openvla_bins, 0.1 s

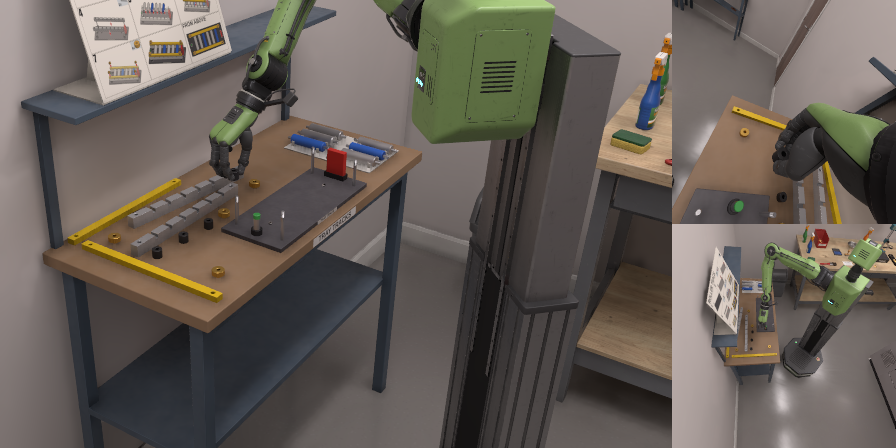R -216 -110 1778, -3 87 50, -74 32 -60, 15, tips 14 30 124, 24 59 125, 6 60 125, -10 42 58. Base. Camera 964, 5 -87 -49

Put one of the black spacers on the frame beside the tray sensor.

143 136 138 134 134 130 1 128 128 128 128 127 128 128 127 128 128 129 127 128 128 128
